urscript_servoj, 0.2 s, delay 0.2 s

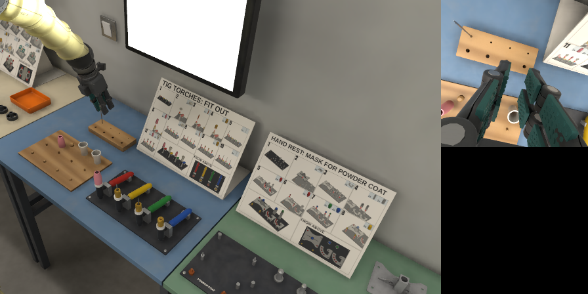R joints 147 0 20 105 -34 -32 43, 773 -57 197, 28 -4 -96, -1 -100 4, 22. Torso joints 622. Base. Camera 21 -1010 1026, 66 39 -64, 57 -81 10
servoj([2.5629, -0.0004, 0.3473, 1.8318, -0.5886, -0.5611, 0.7430])
rq_move(205)
set_torso([0.622])
set_base([0.000, 0.000, 0.0000])

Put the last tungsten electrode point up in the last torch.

servoj([2.4678, -0.0840, 0.3942, 1.6542, -0.5496, -0.6306, 0.7550])
set_base([0.000, 0.000, 0.0004])
